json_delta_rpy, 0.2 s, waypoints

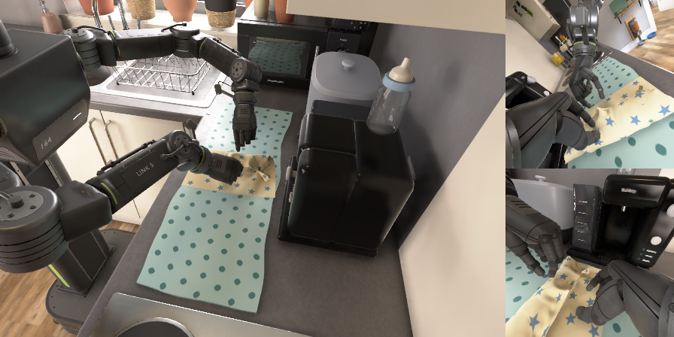R 546 47 55, -2 55 -84, 100 2 -1, 17, tips 12 18 104, 13 60 106, 6 36 62, -8 34 55, -18 33 50. L 549 130 73, 0 -14 -99, -21 97 -13, 1, tips 12 -30 104, 13 -50 105, 5 -37 62, -8 -34 55, -18 -33 50. Camera 709 -511 615, -13 71 -69, 98 21 3

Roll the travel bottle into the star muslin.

{"right": {"position": {"x": -9.8, "y": -2.1, "z": 0.0}, "rotation": {"roll": -0.6, "pitch": 0.1, "yaw": 0.2}, "grip": 0.12, "thumb": {"thumb_x": 0.0, "thumb_y": 4.4, "thumb_z": 0.0}, "index": {"index_x": 0.0, "index_y": -7.0, "index_z": 0.0}, "middle": {"middle_x": 0.0, "middle_y": 0.4, "middle_z": -0.6}, "ring": {"ring_x": -0.1, "ring_y": -0.1, "ring_z": -0.3}, "little": {"little_x": 0.1, "little_y": 0.0, "little_z": 0.1}}, "left": {"position": {"x": -8.2, "y": 0.3, "z": 4.0}, "rotation": {"roll": -0.1, "pitch": -2.5, "yaw": -0.5}, "grip": 0.00, "thumb": {"thumb_x": 1.0, "thumb_y": -8.0, "thumb_z": -2.0}, "index": {"index_x": 1.0, "index_y": 7.0, "index_z": -2.0}, "middle": {"middle_x": 0.0, "middle_y": 0.0, "middle_z": -1.0}, "ring": {"ring_x": 0.0, "ring_y": -0.1, "ring_z": -0.3}, "little": {"little_x": 1.0, "little_y": 0.0, "little_z": -1.0}}}
